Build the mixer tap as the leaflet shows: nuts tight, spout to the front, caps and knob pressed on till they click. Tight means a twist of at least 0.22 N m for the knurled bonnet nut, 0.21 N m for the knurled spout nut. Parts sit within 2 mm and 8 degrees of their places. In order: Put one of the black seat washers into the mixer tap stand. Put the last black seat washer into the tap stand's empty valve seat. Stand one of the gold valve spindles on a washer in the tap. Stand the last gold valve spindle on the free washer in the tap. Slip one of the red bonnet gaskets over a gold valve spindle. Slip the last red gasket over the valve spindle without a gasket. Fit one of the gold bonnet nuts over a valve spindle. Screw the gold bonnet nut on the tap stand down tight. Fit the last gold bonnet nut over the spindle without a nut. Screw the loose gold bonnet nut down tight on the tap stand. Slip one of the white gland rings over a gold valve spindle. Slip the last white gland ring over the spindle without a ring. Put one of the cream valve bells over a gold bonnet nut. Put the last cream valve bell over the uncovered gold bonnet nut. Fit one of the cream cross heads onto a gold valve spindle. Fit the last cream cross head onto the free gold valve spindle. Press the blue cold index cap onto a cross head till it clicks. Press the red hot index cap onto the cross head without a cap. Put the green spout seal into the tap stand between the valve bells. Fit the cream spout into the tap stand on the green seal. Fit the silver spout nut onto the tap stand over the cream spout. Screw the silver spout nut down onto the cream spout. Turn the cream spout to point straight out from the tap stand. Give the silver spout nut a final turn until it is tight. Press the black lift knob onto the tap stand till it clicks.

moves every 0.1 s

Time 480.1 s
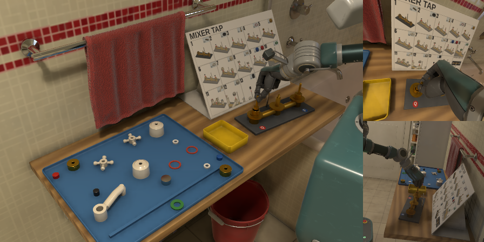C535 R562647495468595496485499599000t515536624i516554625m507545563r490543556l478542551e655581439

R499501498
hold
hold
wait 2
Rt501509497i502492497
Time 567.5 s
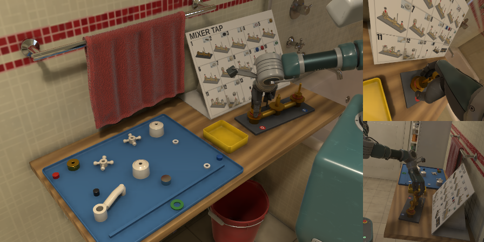C535 R562658494501600500514500599044t515517625i524575625m506576625r490540566l479539559e638590454

R501500499500464501500
R501500498500466501500
R500500498500469500500e521508481
R500499499500474500500
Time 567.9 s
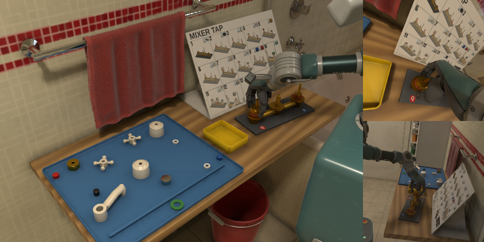C535 R562658493501600500466500594044t515517625i524575625m506576625r490540566l479539559e648593446

R500498500500478501500
R501499500500483501500
R500498500501488501500
R500498500500493500500
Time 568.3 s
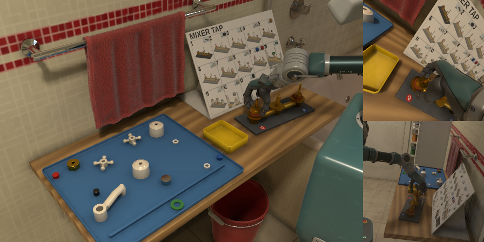C535 R562658494500600500444500583044t515517625i524575625m506576625r490540566l479539559e652594443

R499498500500497500500
R499499499
hold
Rt500506500i500495500m500496500
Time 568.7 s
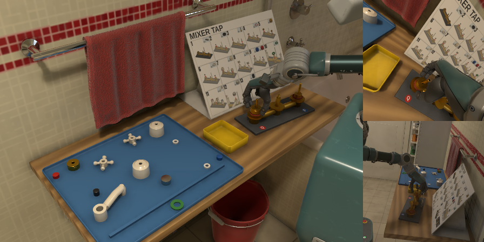C535 R561657494500600500441500581043t515517625i524575625m506576625r490540566l479539559e652594443

hold
Rm500496500
Rt500505500i500495500m500496500
Rt500505500m500496500
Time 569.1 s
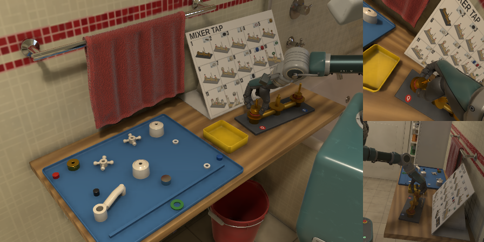C535 R562657494500600500442500581031t515523625i524569625m506570625r490540566l479539559e652594443

Ri500495500m500496500
Rt500499499i499501500m500496500
Rt500505499i499498500m500499500
Rt501513497i499494499m500496499r500500498l500501498
Rt501520495i499490497m500494497r500500497l500500497
Rm500493497l501500497
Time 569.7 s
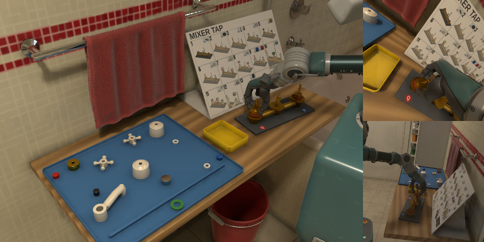C535 R562657494500600500442500581028t515525624i524568626m506568625r490540564l479539558e652594443

Rt502519495i499490497m500492497r500500497l501500498
Rr500500497l501501498
Rt502519495l500500498
Rr500500497l500500498
R500499499t502520495i498490498l500500498
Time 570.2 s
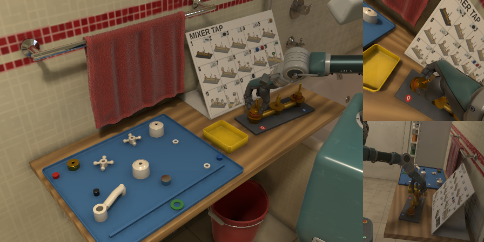C535 R562658494500600500442500581027t515526624i525568625m506568625r490540560l479540554e652594443

Rt502520494m500491497r500501497l500501498
Rt502521494l500501498
Rr500501498
hold
Rr500501499l500501499
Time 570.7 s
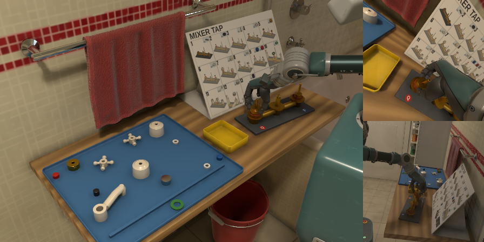C535 R562657494500600500442500581027t515526624i524568626m507568625r490541557l478541551e652594443

hold
R500499499500501500500t502518495m499492497r500501499
R500499499500504500500t502516496i498491498m499493498r499501499
R500499499500507500500t502515496i498492498
R500500499500512500500m500494498r500501499
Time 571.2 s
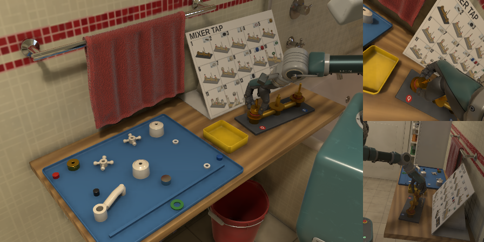C535 R562657494500600500447500585027t515526624i524568626m506568625r490542556l478542551e651594443

R500500499500516500500t502514497
R500500499500519499500i499493498m500495498
R500500499500520499500t501513497
R500500499500520500500
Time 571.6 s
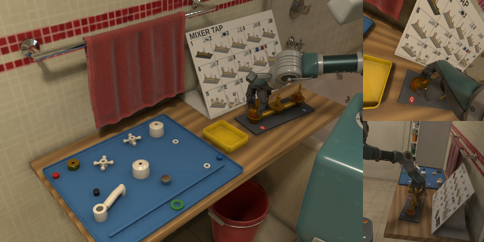C535 R561658494500600500471500596028t515525625i524568625m506568625r490543556l478542551e648593446

R500500499500520500500
R501500499500520500500
R500499499500520499500
R501499498500520499500
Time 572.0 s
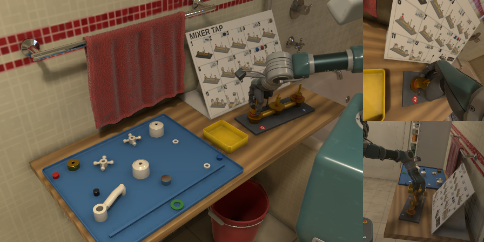C535 R561658494500600500499500600028t515525624i524568625m506568625r490543556l478542551e643591451

R501499499500520500500t501513497
R501499499501520500500
R501499499500520500500
R501499499500520499500
